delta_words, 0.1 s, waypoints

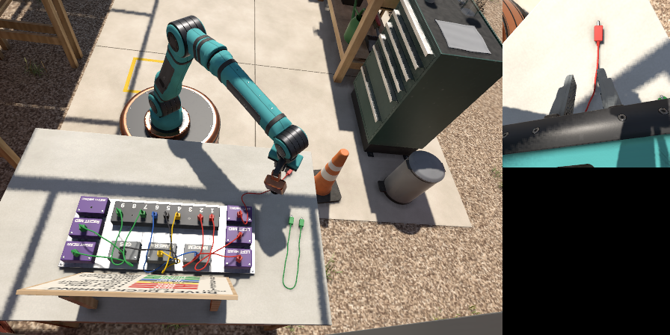R 252 940 592, 11 97 21, 90 -1 -44, 32. Camera 1889, 12 85 52, 99 -14 0

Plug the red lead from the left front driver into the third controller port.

R right 39 down 45 away 31 tipaway 14 cw 9 tipright 8 open 3
